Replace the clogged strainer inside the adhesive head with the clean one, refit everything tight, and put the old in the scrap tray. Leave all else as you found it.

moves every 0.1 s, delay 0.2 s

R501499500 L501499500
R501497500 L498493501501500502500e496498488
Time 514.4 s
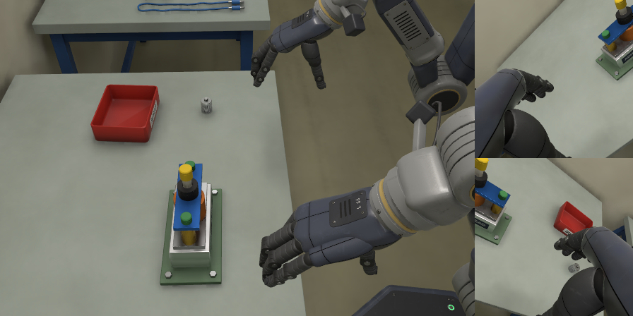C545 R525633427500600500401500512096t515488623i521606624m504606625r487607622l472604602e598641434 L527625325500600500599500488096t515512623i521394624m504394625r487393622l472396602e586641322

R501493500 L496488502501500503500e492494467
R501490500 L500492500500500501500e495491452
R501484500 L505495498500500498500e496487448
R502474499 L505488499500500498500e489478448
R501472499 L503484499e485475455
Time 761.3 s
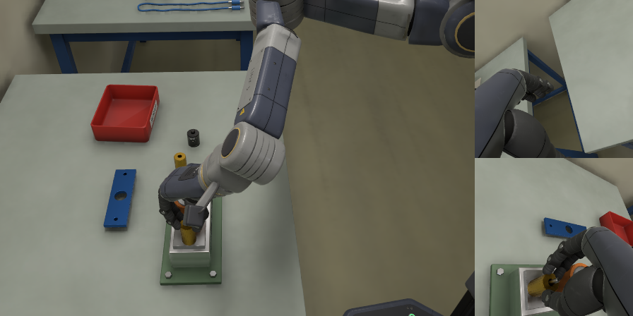C545 R480663367499600499421500562015t509531624i523559625m506562625r490543556l478542551e517594427 L531624268500600500598500518096t515512623i521394624m504394625r487393622l472396602e601628243

hold
Rt516533486
Rt509519494i498493497m499491496
Rt500502500i499499500m500499500
Rt499499500i499501500m500501500
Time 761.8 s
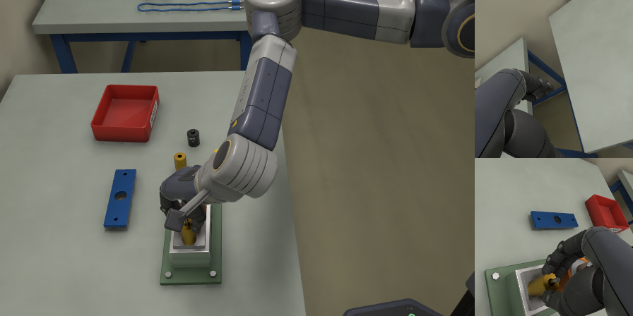C545 R480663368499600500425500566015t510531624i524559625m507562625r490543556l478542551e517595425 L532623268500600500598500518096t515512623i521394624m504394625r487393622l472396602e601628243

Rt499498500i499503500m500503500
Rt500498499i500504500m500504500
Rt502494499i500507500m500507500r500499502l500499501
Rt505495499m500504500r500498504l500499503
Rt505497500i500505500r500496505l500499503
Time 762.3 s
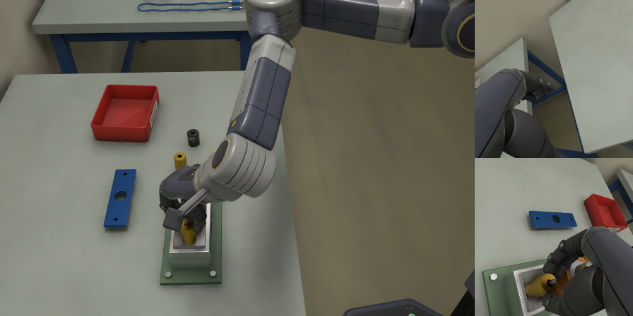C545 R480663368500600500425500566023t508526624i524563625m506566625r490543556l478542551e517595425 L531624268500600500598500518096t515512623i521394624m504394625r487393622l472396602e601629243

Rt504500500r500498506l501499505
Rt502502501r500499504
R501493500l500500503
R501479501500498500500r500500502l500500502e500487503
R500469507500494500500r500500502e502480513
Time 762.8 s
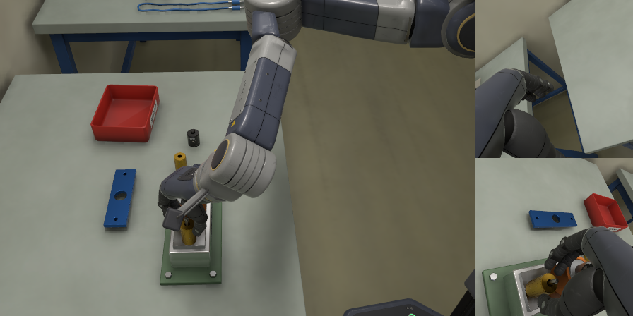C545 R480662368500600500425500566030t514524624i524569625m506569625r490540563l479540557e517594425 L531624268500600500598500518096t515512623i521394624m504394625r487393622l472396602e601629243

R499468519500490500500t501500500r500500502l500500502e508479528
R497475532500485500500r500500502e515482542
R494487544500480500500e524485553
R493498551500476500500l501499501e534490560
R493504552499474500500e541499559
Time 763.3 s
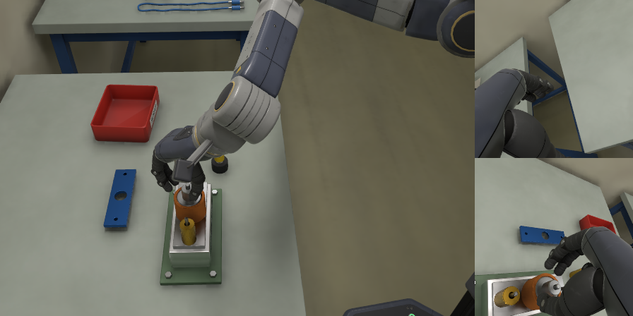C545 R478649378500600500414500550030t515524624i524569625m506569625r490540566l478540559e520585437 L531624268500600500598500518096t515512623i521394624m504394625r487393622l472396602e601629243

R493509550499474500500e544504552
R494516549500474500500e545506544
R495523546500474500500e541509534
R494528542500476500500e532510523
R494531538500479500500
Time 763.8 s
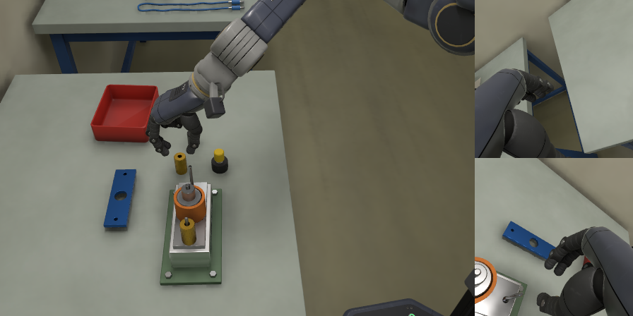C545 R473654406500600500400500503030t515524624i524569625m506569625r490540566l479539560e542584467 L531623269500600500598500518096t515512623i521394624m504394625r487393622l472396602e601629243

R495529534500484500500
R496522528500489501500
R498514518500494501500
R500507509
R501502503
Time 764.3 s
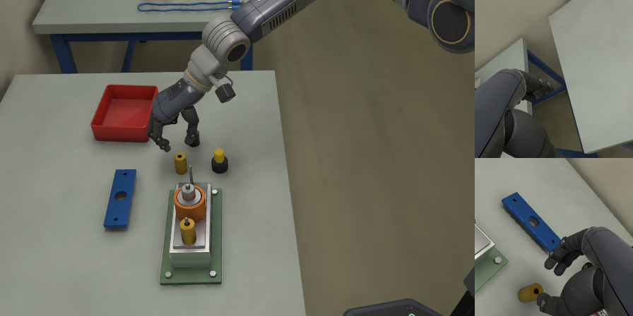C545 R470669425500600500404500471030t515524624i524569625m506569625r490540566l479539560e555591476 L531623269500600500598500518096t515512623i521394624m504394625r487393622l472396602e601628243

hold
hold
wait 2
R501499498
hold
hold
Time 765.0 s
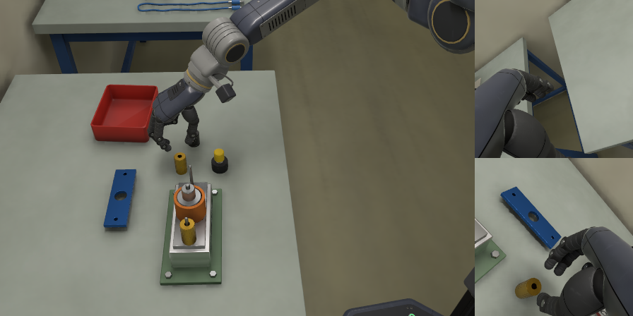C545 R470670426500600500404500471030t515524624i524569625m506569625r490540566l479539560e555591476 L531623269500600500598500518096t515512623i521394624m504394625r487393622l472396602e601628243

hold
R501508499500499500500e496502498
R501517499
R501520499500499500500
R501519500
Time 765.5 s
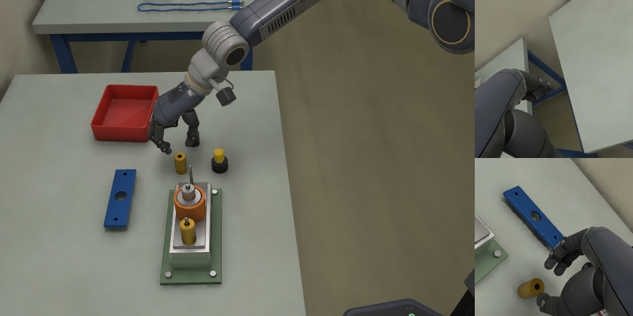C545 R470673425500600500404500471030t515524624i524569625m506569625r490540566l479539560e555592476 L531623269500600500598500518096t515512623i521394624m504394625r487393622l472396602e601629243

R501515500
R501510501
hold
R501500500
Rt500505500i500497500m500497500
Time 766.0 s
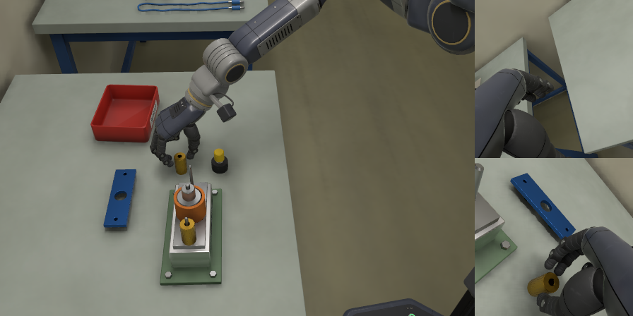C545 R470681426500600500405500470030t515524624i524569625m506569625r490540566l479539560e554598475 L531623269500600500598500518096t515512623i521394624m504394625r487393622l472396602e601628243

Rm500496501
Rt500505500i500497501
Rt500505500i500496500m500495500
Rt500505500i500496500m500494500
Rt500499500i500494500m500497500
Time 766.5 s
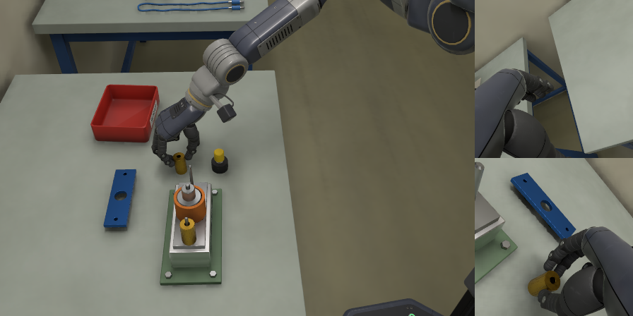C545 R470681425500600500405500470021t515529625i524566626m506565626r490540566l479539560e554598475 L531623269500600500598500518096t515512623i521394624m504394625r487393622l472396602e601629243

Rm500500499
Rt501513496i499497498m500494497r500500499l500500499
Rt502525492i498494497m499490496r500500497l500500497
Rt502525492i498493497m499489496l501500497
Rt502521493r500500497
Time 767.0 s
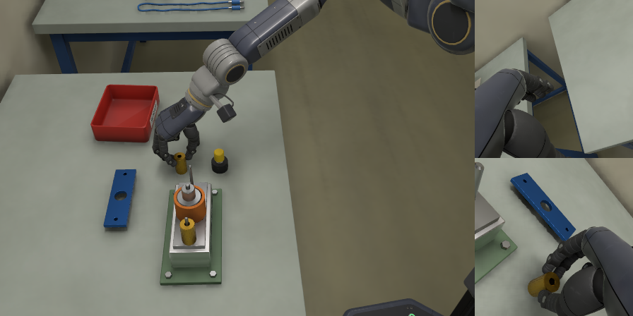C545 R469681425500600500405500470017t515531624i524563625m506563625r490540565l479539559e554598475 L531623269500600500598500518096t515512623i521394624m504394625r487393622l472396602e601629243

R501498500i499491497r500500497l501501497
R501492499i499490497
R502483497500498500500r500500497e499487501
R505471490500490500500r500500497l500500498
R507462482500482500500
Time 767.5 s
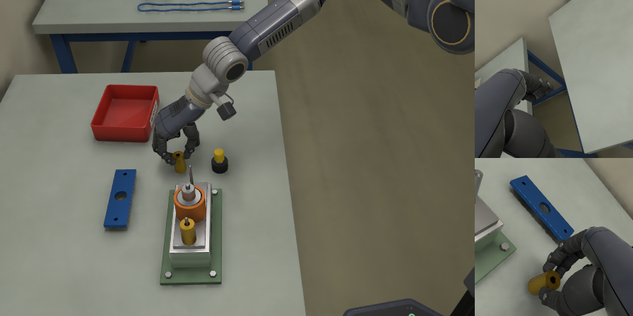C545 R470679425500600500405500470016t515532624i524563625m506563626r490540561l479540555e554597475 L531623269500600500598500518096t515512623i521394624m504394625r487393622l472396602e601629243

R509458475500475500500t501521493m500488495r500501497l500500498
R510457471499470500500t502523491i498489496m500487494l500501498
R510457469499469500500t502526490i498488496m500486494
R511460469500470500500t502527489i497487496m499485493r499501499e488498494
R511468468500475500500l500501499e484496492
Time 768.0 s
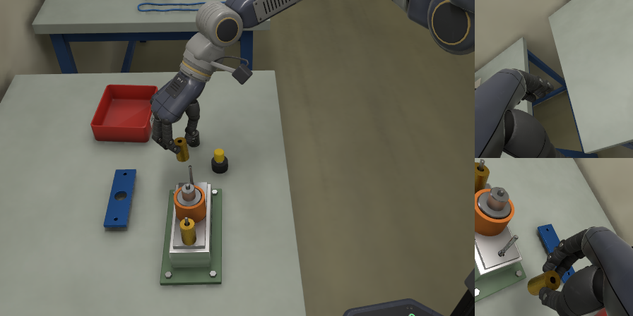C545 R474655411500600500430500429016t515532624i524563625m506563625r491540557l479541552e554590476 L531623269500600500598500518096t515512623i521394624m504394625r487393622l472396602e601629243

R510478470500481499500r499501499e484499491
R508491478499489499500e488499492
R505500487499496500500e493501496
R503502495500499500500t502523491i499488496m501486494r500502499
Rt501518494i499490497m501489495
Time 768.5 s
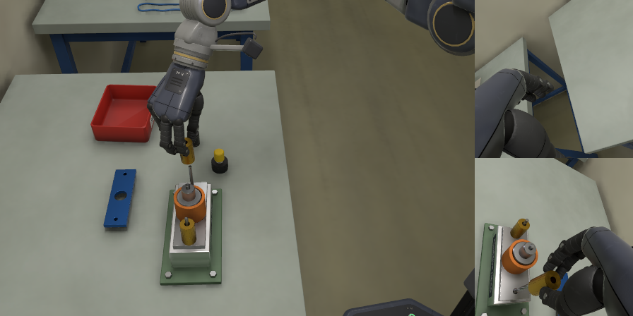C545 R479646398500600500455500411016t515532624i523563625m505563625r490541556l478542551e548589472 L531624268500600500598500518096t515512623i521394624m504394625r487393622l472396602e601629243

hold
R501500500t501519494i498491497
hold
hold
R501504500
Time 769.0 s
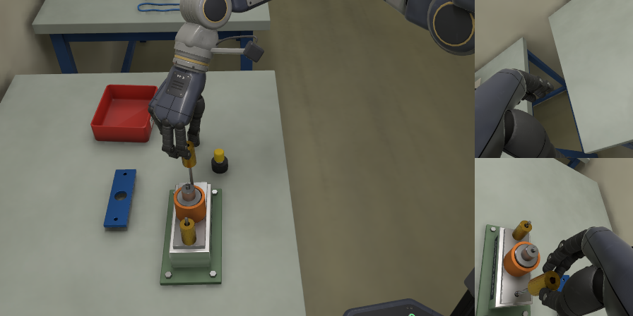C545 R479646398500600500455500411016t515531624i524562625m507562625r490543556l478542551e548589472 L531623268500600500598500518096t515512623i521394624m504394625r487393622l472396602e601629243

R501509501
R501514501
R501516501
R501519500
R501520500e498509498
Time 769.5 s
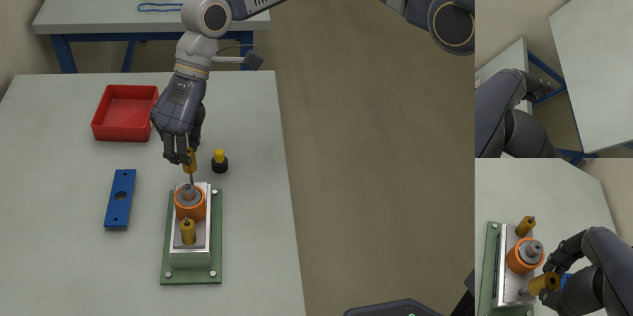C545 R479652398500600500455500411017t515531624i524562625m507562625r490543556l478542551e548593472 L531623268500600500598500518096t515512623i521394624m504394625r487393622l472396602e601629243

R501518500
R501514500
R501511500
R501508500
R501505500
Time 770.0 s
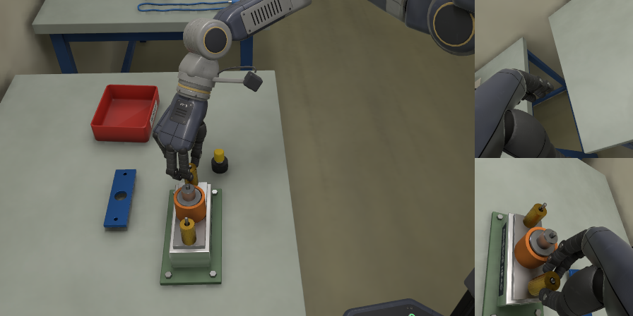C545 R479662398500600500455500411017t515531625i524562625m507562625r490543556l478542551e548598471 L531623268500600500598500518096t515512623i521394624m504394625r487393622l472396602e601629243

Rt502523492
Rt502525491i498491497m499489496
Rt503528489i498489496m499487494
R500501500500502500500t503529488e499496500
R500501501500511500500e500483502
R500501501500522500500
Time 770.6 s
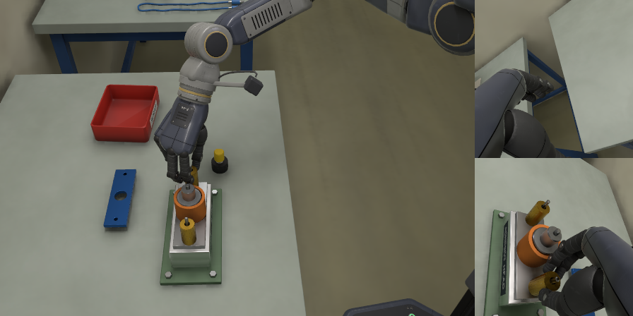C545 R479663398500600500454500411016t515530625i523561625m506562625r490543556l478542551e548598471 L532623268500600500598500518096t515512623i521394624m504394625r487393622l472396602e601629243

R500501500501526500500
R500501500500526500500
R501501500500527500500e494479495
R501501500500527500500e495496496
R500501500500526500500
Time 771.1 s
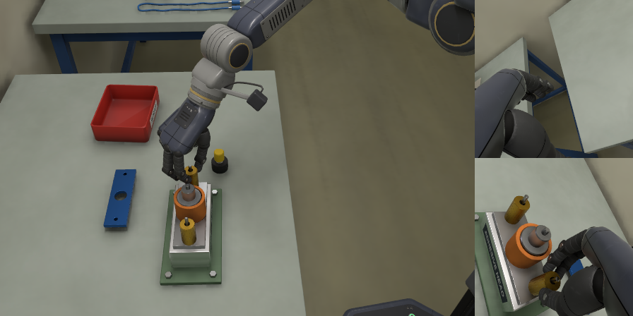C545 R479663398500600500422500437016t515531624i524562625m506562625r490543556l478542551e546584471 L532623268500600500598500518096t515512623i521394624m504394625r487393622l472396602e601628243

R500501500500527500500
R500501500500535500500
R500501500500544500500e478522482
R500501501500550500500e469519471
R499501501501553500500e465517464
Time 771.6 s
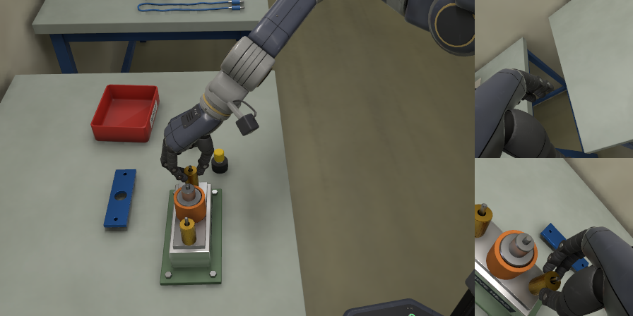C545 R479663398500600500402500483016t515531624i524562625m506562625r490543556l478542551e544589469 L532623268500600500598500518096t515512623i521394624m504394625r487393622l472396602e601629243

R499501501501555500500e465518458
R500501501500555501500e470519457
R500501501500555500500e474514457
R500501502501555499500e476497458
R501501502501555499500e478483458
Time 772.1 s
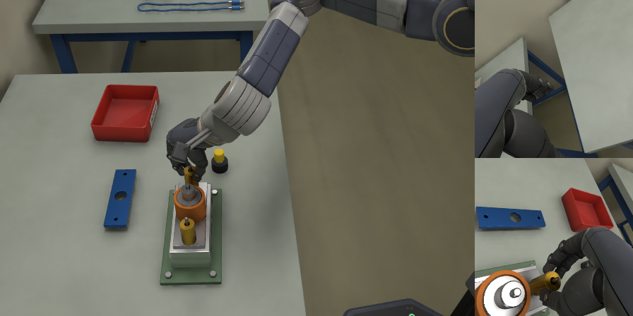C545 R479663398499600499432500573016t514531624i523561625m506562625r490543556l478542551e527599450 L532624268500600500598500518096t515512623i521394624m504394625r487393622l472396602e601629243

R501501502501554500500t504527490m500487495e482477461
R501501501500539500500t502513497i499495499m500494498e489481473
R501500501t500499500i500501500m499500500e495488487
R501500502500488500500t500498500i500501500m500501500e500484500
R501501502500462500500t500497500i500503500m500503500e505479514
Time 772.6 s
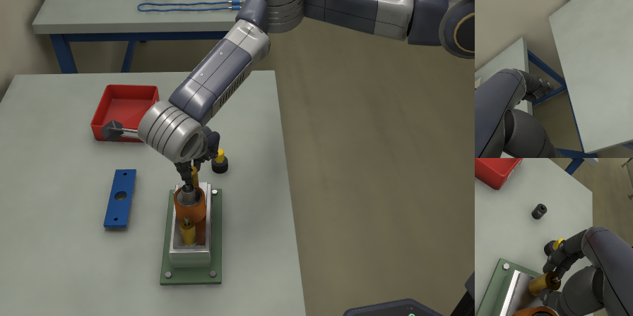C545 R479663398500600500522500598017t514531624i524562625m506563625r490543556l478542551e518591430 L531624268500600500598500518096t515512623i521394624m504394625r487393622l472396602e601629242

R501500502499449500500t500497500i500503500m500504500
R501499502500446500500
R501499502500445501500i500501500m500501500
R501499501500445500500e522481535
R500499500500446500500i500499500
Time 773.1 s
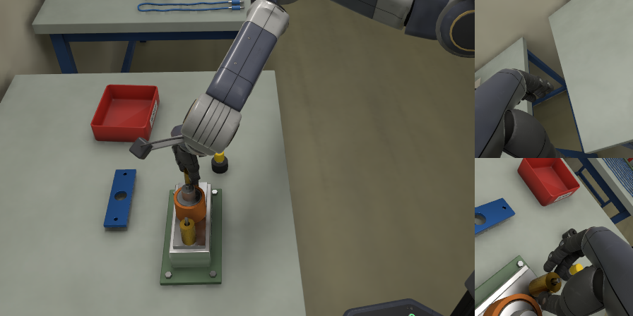C545 R479663398500600500445500583026t514526625i524565625m506567625r490543556l478542551e524581444 L531624268500600500598500518096t515512623i521394624m504394625r487393622l472396602e601629243

R500499500499446500500r500499501l500500501e530484536
R501499500499449500500
R501498501499456500500i500501500r500499502e527501528
R500499501499460500500t501500500i500502500m500501500r500499506l501497503e522503522
R500499500499466501500l500499503e515500513
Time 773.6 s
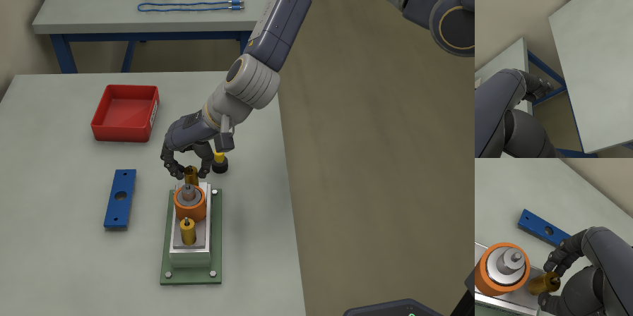C545 R479663398501600501400501497025t514526625i524565625m506566625r490542557l478542552e538574462 L531623268500600500598500518096t515512623i521394624m504394625r487393622l472396602e601629243

R499498500499473501500r500499504e510503509
R499498500499477500500t500501500r500500502l500500502e508509509
R499499501499477500500r500500502
R500500501500476500500r500500502l500500502e508530511
R500499500500474501500r500500502l500500502e511550513
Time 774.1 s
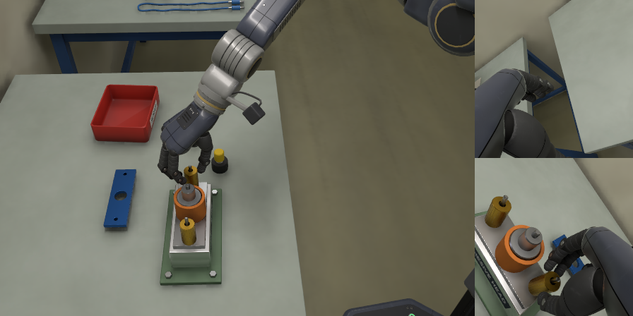C545 R479663398501600500418501443026t515526625i524567625m506567625r490541562l478540555e544577468 L531623268500600500598500518096t515512623i521394624m504394625r487393622l472396602e601629243

R502499499500471501500r500500502e510561507
R502499500500470500500l501500502e503557497
R501499500500465500500r500499501e493550486
R501500500501455500500
R501501500501447500500i500501501l500499501
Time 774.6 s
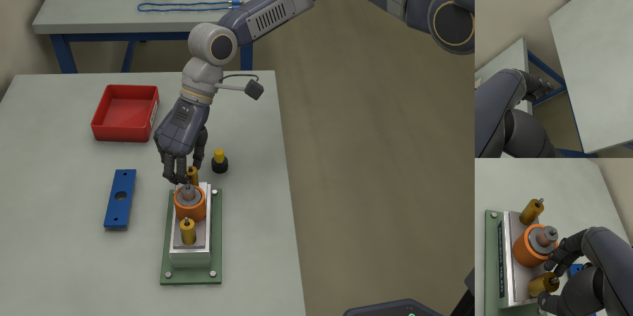C545 R479663398500600500458500409026t515526625i524567625m506567625r490541565l478540558e547606469 L531623269500600500598500518096t515512623i521394624m504394625r487393622l472396602e601629243

R501499499500444500500
R502500499500444500500t500506500i500496501m501496501
R503500498501444500500i500494500m501497501e460485452
R502499499502456501500t500506500i500493500
R501498499502479501500t500500499i500492499m500501499
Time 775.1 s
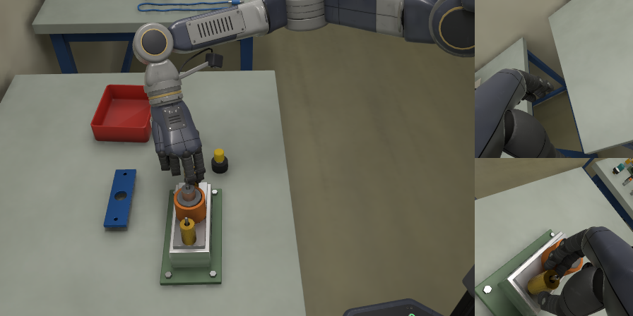C545 R479663398500600498555498416022t515528625i524566626m506564625r490540566l478539559e528606448 L531623269500600500598500518096t515512623i521394624m504394625r487393622l472396602e601629243

Rt501512497i499495498m500496498
Rt501523492i498491496m499491496r500500497l501501498
Rt502527491i498491496m499490496
Rt501523492m499492497r500500497l501501497
R501498499500500500500r500500497
